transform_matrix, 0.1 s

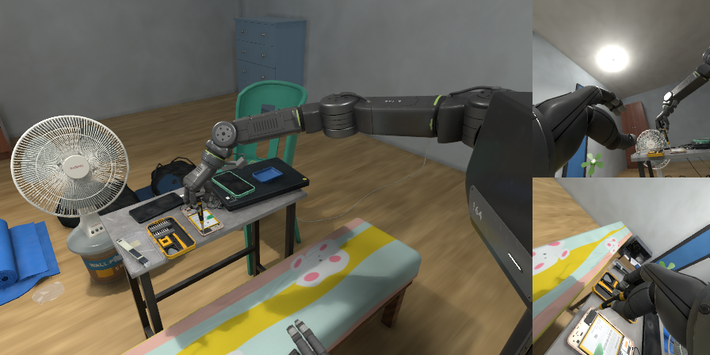R 682 -275 99, 5 1 -100, 68 73 4, 5, tips 13 31 104, 21 48 105, 4 48 105, -8 36 46, -19 35 42. L 399 82 110, 53 -82 -19, -42 -7 -90, 41, tips 12 -13 105, 20 -66 106, 5 -66 105, -8 -34 55, -18 -33 50. Camera 416 414 602, 11 -86 -50, -99 -12 0
right matrix: -0.731 0.680 0.046 0.682 0.681 0.732 0.011 -0.275 -0.026 0.039 -0.999 0.099; gripper: 0.005; thumb: 0.013 0.031 0.104; index: 0.021 0.048 0.105; middle: 0.004 0.048 0.105; ring: -0.008 0.036 0.046; little: -0.019 0.035 0.042
left matrix: -0.732 -0.423 0.534 0.399 -0.562 -0.069 -0.824 0.082 0.386 -0.904 -0.187 0.110; gripper: 0.041; thumb: 0.012 -0.013 0.105; index: 0.020 -0.066 0.106; middle: 0.005 -0.066 0.105; ring: -0.008 -0.034 0.055; little: -0.018 -0.033 0.050

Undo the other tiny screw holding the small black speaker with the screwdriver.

right matrix: -0.814 0.579 0.048 0.681 0.581 0.813 0.036 -0.274 -0.019 0.057 -0.998 0.103; gripper: 0.000; thumb: 0.015 0.048 0.097; index: 0.018 0.037 0.101; middle: 0.005 0.040 0.101; ring: -0.008 0.035 0.047; little: -0.018 0.035 0.042
left little: -0.018 -0.033 0.049
